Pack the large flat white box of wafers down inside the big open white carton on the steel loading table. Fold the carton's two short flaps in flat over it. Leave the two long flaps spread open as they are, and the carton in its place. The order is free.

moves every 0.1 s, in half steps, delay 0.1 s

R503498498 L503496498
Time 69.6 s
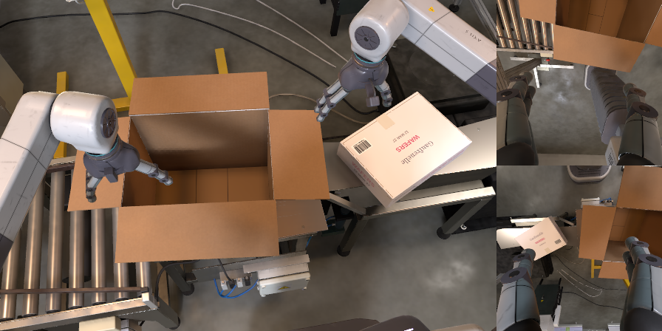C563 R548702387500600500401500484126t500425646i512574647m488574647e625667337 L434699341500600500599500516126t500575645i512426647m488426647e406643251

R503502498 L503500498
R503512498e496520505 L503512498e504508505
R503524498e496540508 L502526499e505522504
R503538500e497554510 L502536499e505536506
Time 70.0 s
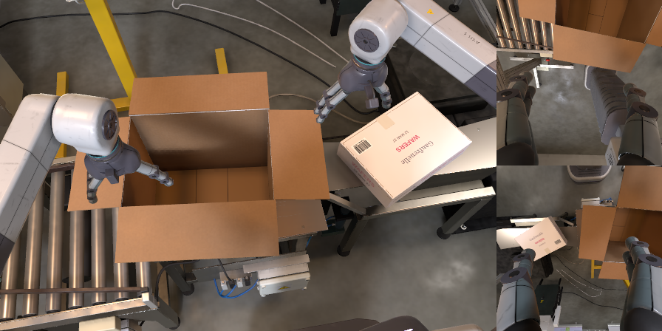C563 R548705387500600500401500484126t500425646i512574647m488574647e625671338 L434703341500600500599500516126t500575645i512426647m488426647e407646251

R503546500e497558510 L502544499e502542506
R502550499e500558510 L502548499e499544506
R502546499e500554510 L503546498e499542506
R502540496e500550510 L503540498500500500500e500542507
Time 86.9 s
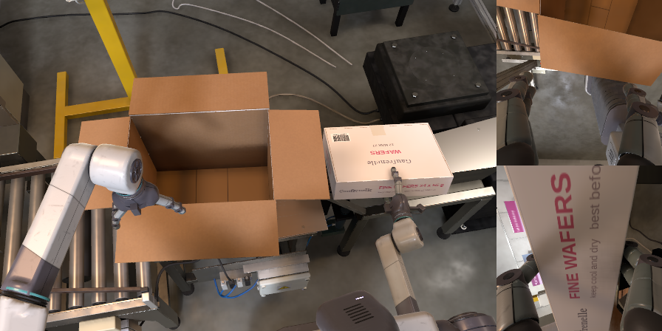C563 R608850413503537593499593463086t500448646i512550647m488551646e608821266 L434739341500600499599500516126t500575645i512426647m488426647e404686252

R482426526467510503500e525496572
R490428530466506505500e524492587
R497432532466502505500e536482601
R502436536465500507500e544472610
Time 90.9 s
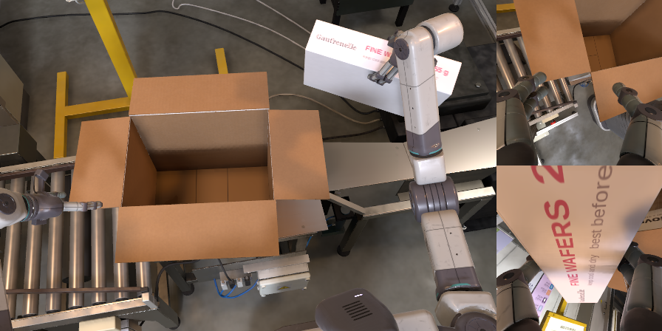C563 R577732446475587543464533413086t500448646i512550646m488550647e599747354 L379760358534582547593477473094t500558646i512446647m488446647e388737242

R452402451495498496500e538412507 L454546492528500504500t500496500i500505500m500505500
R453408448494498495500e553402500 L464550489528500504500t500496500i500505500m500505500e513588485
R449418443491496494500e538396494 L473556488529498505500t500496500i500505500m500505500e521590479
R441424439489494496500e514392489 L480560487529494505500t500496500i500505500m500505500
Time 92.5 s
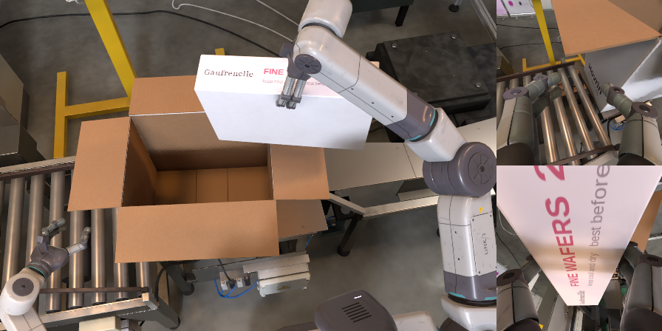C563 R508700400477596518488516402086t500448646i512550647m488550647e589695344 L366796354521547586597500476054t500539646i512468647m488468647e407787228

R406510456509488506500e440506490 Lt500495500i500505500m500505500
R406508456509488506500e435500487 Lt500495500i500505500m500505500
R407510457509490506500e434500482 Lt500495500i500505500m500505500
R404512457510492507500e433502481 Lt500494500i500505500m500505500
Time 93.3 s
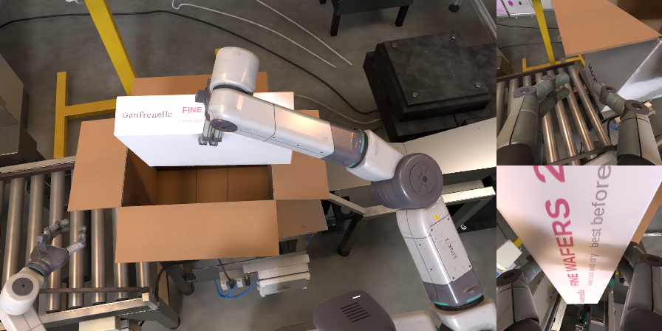C563 R464710385467591524501526403086t500448646i512550647m488550647e564699337 L366796354521547586597500476030t500527646i512479647m488479647e407787228

R450504478509496506500e452504476 Lt500494500i500505500m500505500
R476498485e472506486 Lt500494500i500505500m500505500
R497492492e484504492 L505494496t500494500i500505500m500505500
R506486495504498502500e491498494 Lt500494500i500506500m500506500
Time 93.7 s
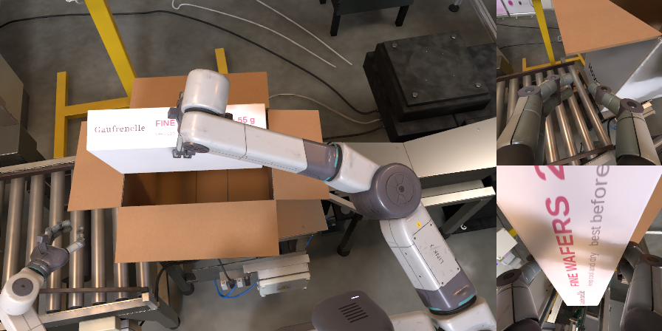C563 R453713381464589526503529404086t500448646i512550647m488550647e559700335 L366796354521547586597500476017t500520646i512485647m488485647e407786228

Re494498495 Lt500494500i500506500m500506500
Lt500494500i500506500m500506500
Lt500494500i500506500m500506500
Lt500494500i500505500m500505500
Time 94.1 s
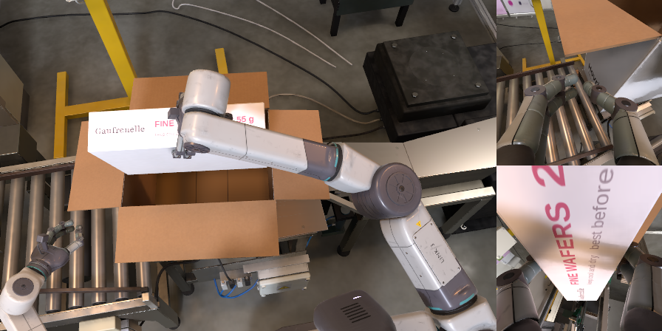C563 R454713382463589526504529404086t500448646i512550646m488550647e559700335 L366796354521547586597500476004t500512646i512492647m488492647e407787228

Lt500494500
R508488494 L505492496t500496499i500503499m500503499
R510486493 L506490495t500490495i500509496m500509496
R510486493 Lt500488493i500510495m500510495
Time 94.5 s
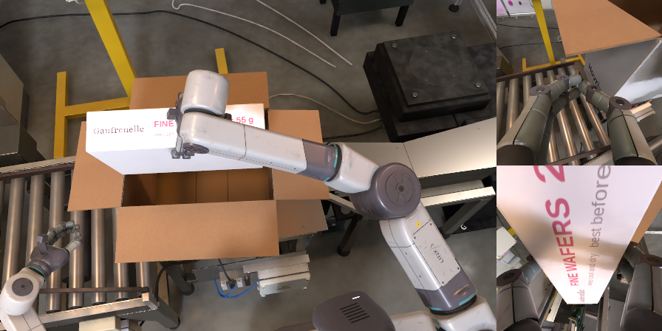C563 R453713381463589526504529405086t500448646i512550646m488550647e559700335 L366796354521547586597500476000t500507646i512496647m488496647e407787227

Lt500481489i500515492m500515492
Lt500480488i500516491m500516491
Li500515492m500515492
R508494497
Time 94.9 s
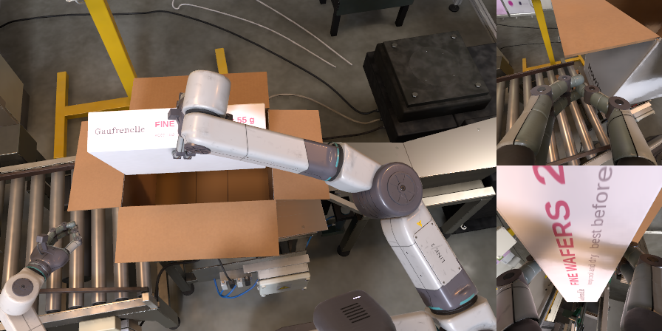C563 R454713381463589526504529405086t500448646i512550647m488550647e559700335 L366796354521547586597500476000t500503643i512499645m488499645e407787227

R515508496500500503500
R520526500498500504500
R515544503497498502500
R510562507497498502500e511536522 Le498500507
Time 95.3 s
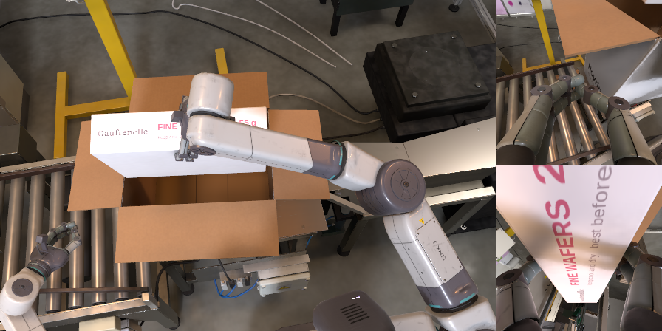C563 R456719381462589524504527404086t500448646i512550646m488550647e564705340 L366796354521547586597500476000t500502643i512499645m488499645e407787227

R503574508496500501500e509538521
R504580512496500501500e502542516 Le498500507
R504580515496500501500e502546516
R504584515494500502500e498548514
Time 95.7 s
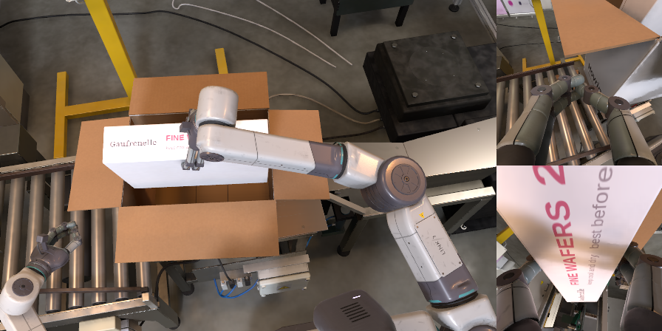C563 R456738385462591519504522402086t500448646i512550647m488550647e567714345 L366796354521547586597500476000t500502643i512499645m488499645e407787228

R505586514493500500500e493548510
R507592515493500500500e494550509
R505590514494500502500e493548508
R505592514496500501500e491550504
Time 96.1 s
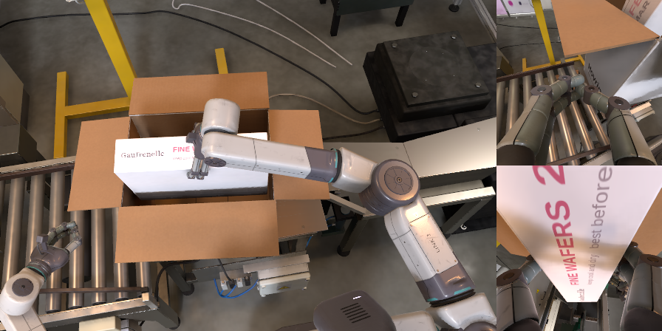C563 R456760389462592512504515401086t500448646i512550647m488550647e567726348 L366796354521547586597500476000t500502643i512499645m488499645e408787228

R504590509496500501500e486548501
R504596509493500500500e483552498
R503596508493500500500e478550494
R506594508493500500500e476550491
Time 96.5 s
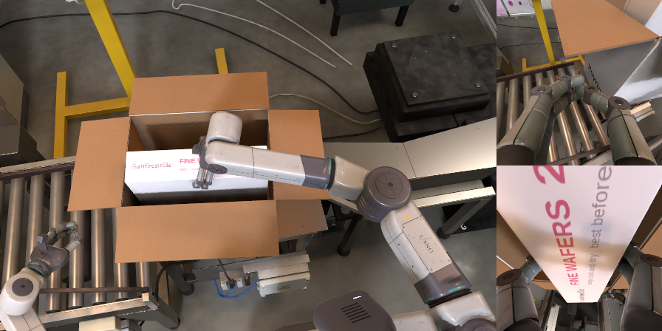C563 R455784392463593507504509400086t500447646i512550647m488550647e566738348 L366796354521547586597500476000t500502643i512499645m488499645e408787228

R504588505494500502500e473546488
R504584502497500502500e472542486
R506572501498500501500e473538485
R504552499e475528487
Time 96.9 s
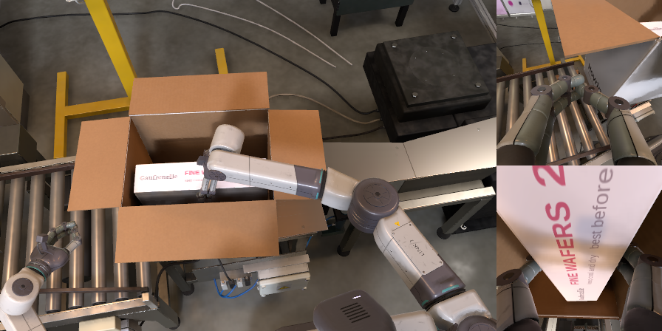C563 R455806394463593502504504400086t500447646i512550647m488550647e562747345 L366795354521547586597500476000t500502643i512499645m488499645e408786227

R506534498e478520491
R505520496e482512493
R506512495e484510495
R506508495e484508495
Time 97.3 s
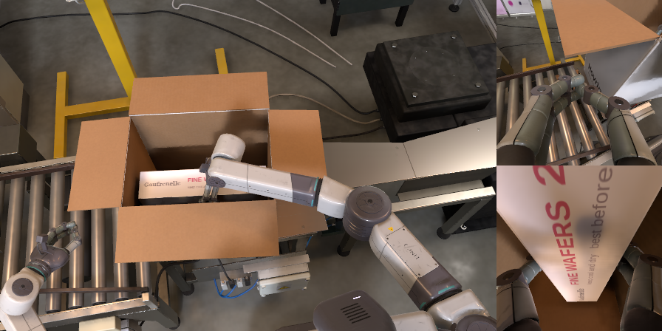C563 R455816394463593502504504400086t500447646i512550647m488550647e561751343 L366796354521547586597500476000t500502643i512499645m488499645e408786227

R505498496498500501500e485502497
Re485502497
hold
hold
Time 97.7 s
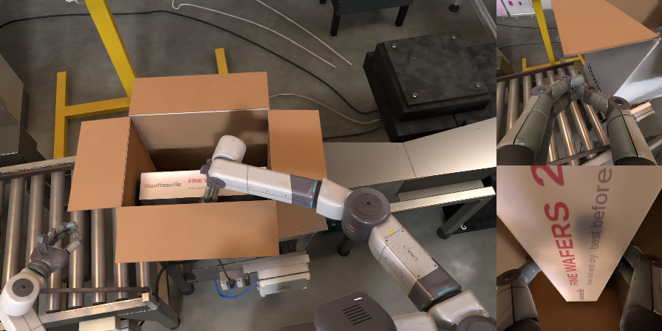C563 R455817394462593501504503400086t500447646i512549647m488549647e560751343 L366796353521547586597500476000t500502643i512499645m488499645e408787228

R504504495t500517500i500485500m500485500
Rt500504500i500497500m500497500
Rt500499500i500501500m500501500
Rt500499500i500502500m500502500
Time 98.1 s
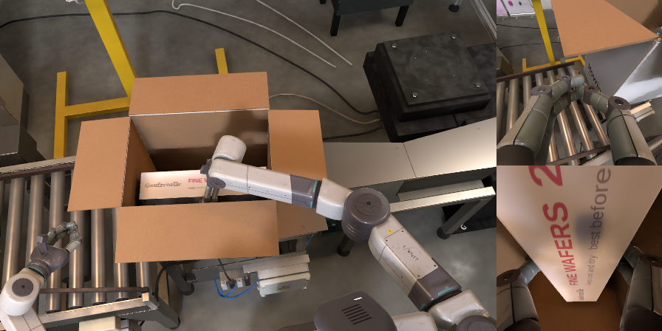C563 R455817394462593501504503400088t500445645i512550646m488549647e560752343 L366795353521547586597500476000t500502643i512499645m488499645e408787228

Rt500500501i500502500m500503500
Rt500500501i500503500m500503500
Rt500497500i500507500m500507500
Rt500492500i500512500m500512500
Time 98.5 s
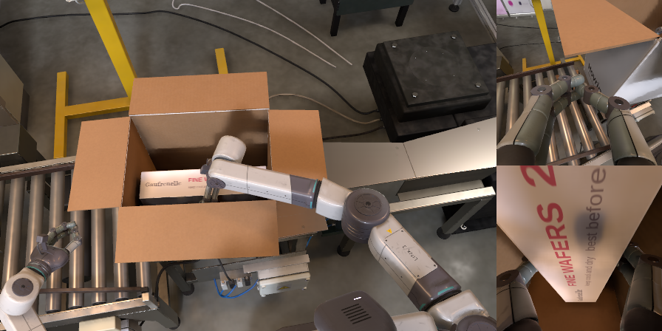C563 R455817394462593501504503400095t500440645i512552647m488552647e560752343 L366796354521547586597500476000t500502643i512499645m488499645e407787228

Rt500488500i500514500m500516500
Rt500485500i500517500m500516500
Rt500492501m500511500
Rt500498501
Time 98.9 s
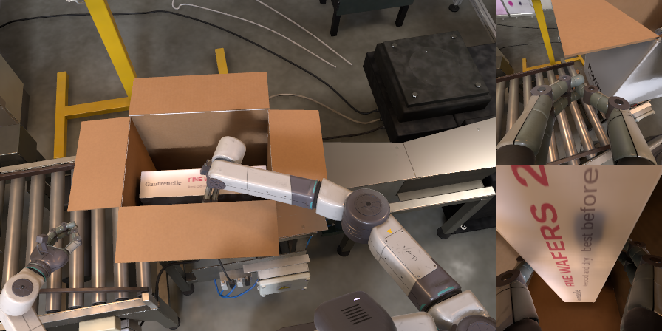C563 R455817394462593501504503400126t500425645i512570647m488571647e560752343 L366795353521547586597500476000t500502643i512499645m488499645e408787228

Rt500501500m500502500
Rt500500499
R503492498t500499500
R503478498t500499500
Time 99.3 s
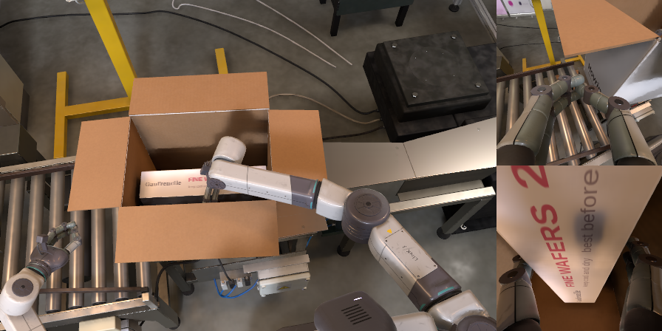C563 R455817394462593501504503400126t500425645i512574647m488574647e560752343 L366795353521547586597500476000t500502643i512499645m488499645e408787228

R503460498
R503440498t500501500
R503432498
R503434498e495466504
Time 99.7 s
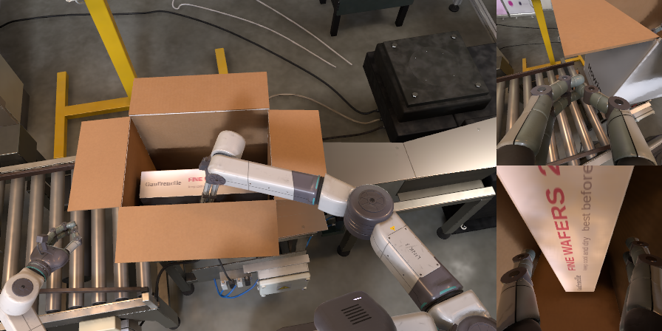C563 R455806394462593501504503400126t500425645i512574647m488574647e562747345 L366795354521547586597500476000t500502643i512499645m488499645e407787228

R503450498e494470502
R503472498
hold
hold
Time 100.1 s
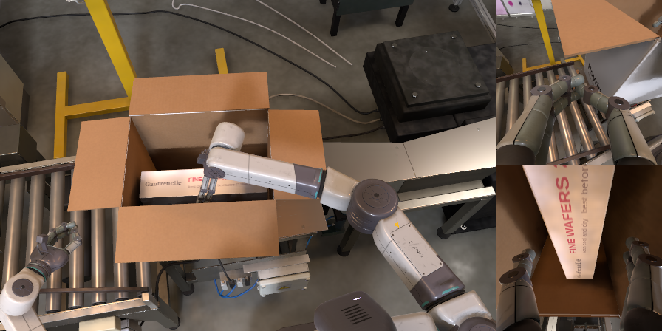C563 R455800394462593501504503400126t500425645i512574647m488574647e562743346 L366795353521547586597500476000t500502643i512499645m488499645e407787228

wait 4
R504496499
hold
hold
R503468500t500502500i500499500m500499500
R503438500t500505500i500495500m500495500
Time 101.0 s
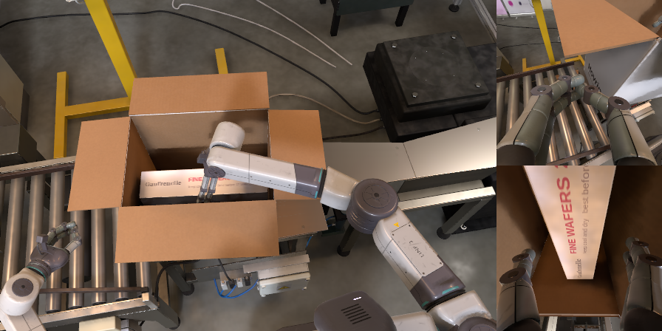C563 R455798395462593501504503400126t500426645i512574647m488574647e562742346 L366796354521547586597500476000t500502643i512499645m488499645e407787228

R503414500t500505500m500495500
R504400502t500505500i500496500m500496500
R517400499508494497500t500504500i500496500m500496500
R533412497515486493500t500503500i500496500m500496500e522452509
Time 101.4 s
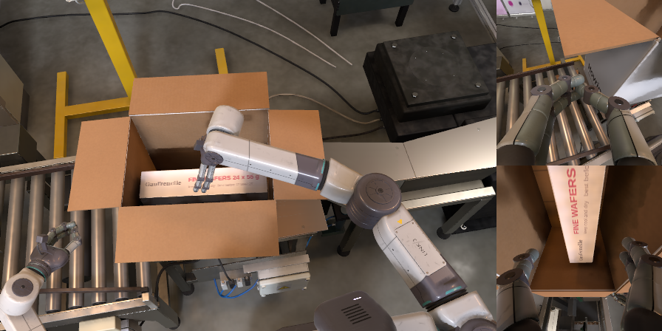C563 R456779395463593502506505400119t500432646i512568647m488568647e563734346 L366795353521547586597500476000t500502643i512499645m488499645e407787228

R558424496521482491500t500503500i500496500e551454521
R578434493524480489500t500503500i500496500m500497500
R592442495526478488500i500496500m500497500
R596450497525478486500t500503500i500496500m500497500 L503494498
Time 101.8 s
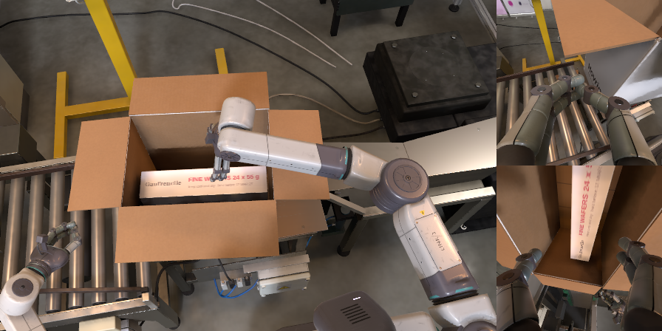C563 R472764395469594514522522405110t500436646i512562647m488564647e579725351 L366795353521547586597500476000t500502643i512499645m488499645e407787228

R597460499525478483500i500496500m500497500e581474511
R597470499525478483500t500503500i500496500m500497500e580474507
R600478502525478483500t500503500i500496500m500497500e582476503
R599486505524480482500t500503500i500496500m500497500
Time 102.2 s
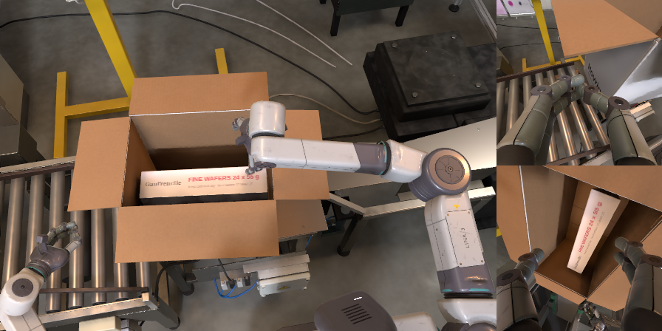C563 R493758395477593528540536416103t500439646i512558647m488560647e599719353 L366795353521547586597500476000t500502643i512499645m488499645e407787228

R599494505524480482500t500503500i500496500m500497500
R599500505524480482500t500503500i500496500m500497500
R600506506525480481500t500503500i500496500m500497500
R599512508524480482500t500503500i500496500m500497500
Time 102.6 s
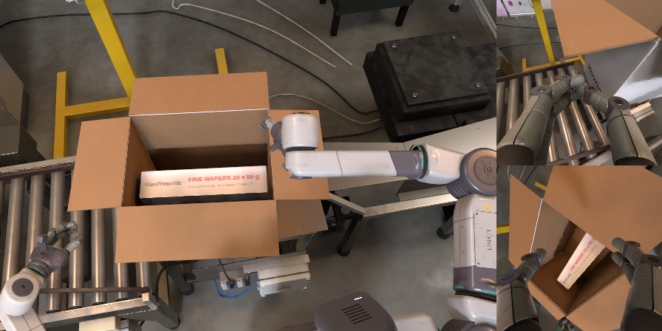C563 R514758397484589543557544431096t500443646i512553647m488557647e617719351 L366795353521547586597500476000t500502643i512499645m488499645e407787228

R596520507523480480500t500503500i500496500m500497500
R592528508524482479500t500503500i500496500m500496500e571508478
R592534508524482479500t500503500i500496500e575510473
R587536509523482480500t500503500i500496500m500496500e571516471
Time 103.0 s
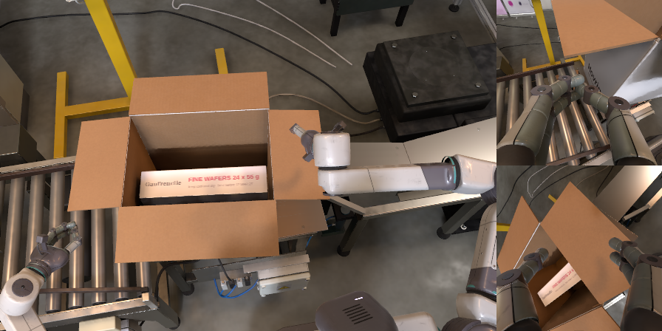C563 R534764399490582556573545448088t500446646i512549647m488553647e635721346 L366795353521547586597500476000t500502643i512499645m488499645e407787228

R587544509524482479500t500503500i500496500m500496500
R582546508524482479500t500503500i500496500m500496500
R579552508523480480500t500503500i500496500m500496500
R572554508523480480500t500504500i500496500m500496500
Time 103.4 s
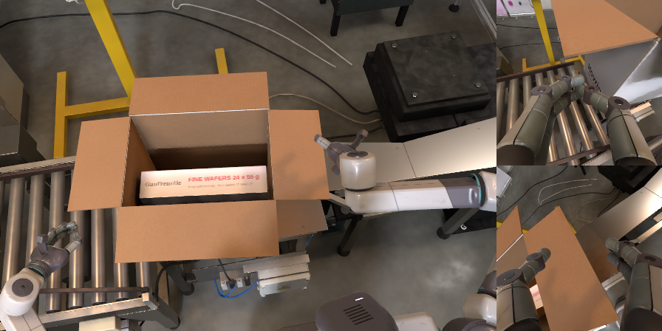C563 R552774401493572569586540467081t500449646i512545647m488549647e650727338 L366795353521547586597500476000t500502643i512499645m488499645e407787228

R568558506525480481500t500504500i500495500m500496500
R561558504524480482500t500504500i500495500m500496500
R557558502524478482500t500503500i500495500m500496500
R551558501524478482500t500503500i500495500m500496500
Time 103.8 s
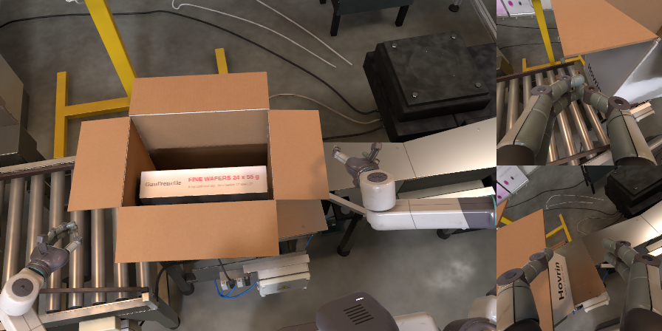C563 R565787403491560579595530488071t500454646i512539647m488544647e661735329 L366795353521547586597500476000t500502643i512499645m488499645e407787228

R543558497522476483500t500503500i500495500m500495500
R535554493522476483500t500504500i500495500m500495500
R524548489521474484500t500504500i500495500m500495500
R515542486520472487500t500505500i500495500m500495500
